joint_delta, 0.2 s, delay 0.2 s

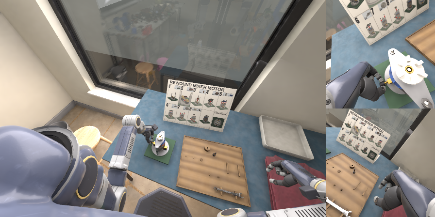R joints 9 13 47 112 30 -110 -49, 358 -351 202, -3 17 -98, 98 17 0, 13, tips 15 27 125, 15 67 126, 7 44 74, -10 40 66, -21 39 60. L joints 23 0 -10 96 14 -83 -6, 384 209 52, -37 -24 -90, -92 0 38, 3, tips 13 -34 124, 16 -58 125, 7 -45 63, -10 -43 56, -22 -42 51. Torso joints 708. Base. Camera 105 27 764, 60 22 -77, 34 -94 0

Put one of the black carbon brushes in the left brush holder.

R502501501498500500498499t500500500i500500500m500500500r500500500l500500500 L489494490506497505519497t506474489i505527487m500500500r500500500l501500500 B500500500
